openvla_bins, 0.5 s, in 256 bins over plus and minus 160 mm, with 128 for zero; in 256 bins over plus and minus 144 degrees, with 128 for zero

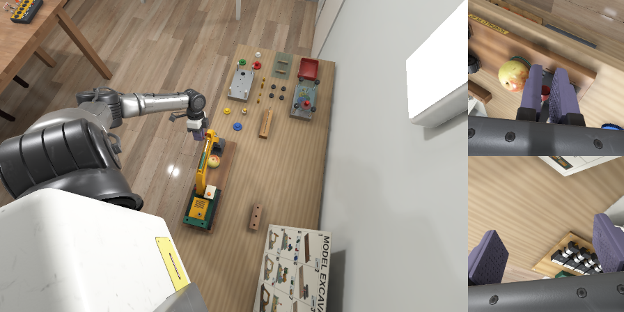R 30 555 565, -1 38 93, 50 80 -32, 94. L -155 -87 933, 1 75 66, 22 -65 73, 12. Base. Head 61 69. Camera 937, 0 -36 -93

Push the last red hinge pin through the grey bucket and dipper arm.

128 128 128 128 128 128 255 135 129 127 128 128 128 15 128 128 128 128 128
